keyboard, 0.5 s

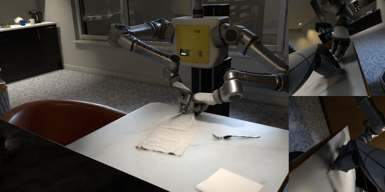R 158 571 1372, -27 79 -55, 88 -3 -47, 0, tips 16 39 137, 18 54 135, 7 47 76, -11 43 68. L 212 565 1339, -30 90 33, 87 40 -30, 0, tips 17 -39 135, 18 -54 135, 7 -48 68, -11 -46 60. Camera 588, -2 33 94, 100 6 0

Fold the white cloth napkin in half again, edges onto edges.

R> r6 thumb -1 -6 5 index -2 7 4 middle 0 0 -4 ring 0 1 -5 L> a1 r6
